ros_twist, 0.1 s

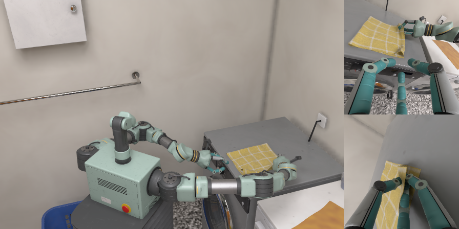R 662 -528 874, 84 34 -44, -40 -17 -90, 0, tips 0 -4 146, 10 0 149, 5 8 145. L 452 -299 927, 53 -75 -39, -30 -60 74, 32, tips 0 24 147, 21 -12 147, -21 -12 147. Camera -933 -770 2064, 76 42 -50, 47 -88 -2

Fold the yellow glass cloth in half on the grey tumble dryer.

right_twist: {linear: {x: 0.000, y: 0.000, z: 0.000}, angular: {x: 0.00, y: 0.00, z: 0.00}}
right_gripper: {position: 0.043}
right_thumb: {thumb_x: 0.000, thumb_y: 0.000, thumb_z: 0.000}
right_index: {index_x: 0.000, index_y: 0.000, index_z: 0.000}
right_middle: {middle_x: 0.000, middle_y: 0.000, middle_z: 0.000}
left_twist: {linear: {x: 0.058, y: -0.073, z: -0.038}, angular: {x: 0.68, y: -0.46, z: -0.63}}
left_gripper: {position: 0.031}
left_thumb: {thumb_x: 0.000, thumb_y: 0.000, thumb_z: 0.000}
left_index: {index_x: 0.000, index_y: 0.000, index_z: 0.000}
left_middle: {middle_x: 0.000, middle_y: 0.000, middle_z: 0.000}
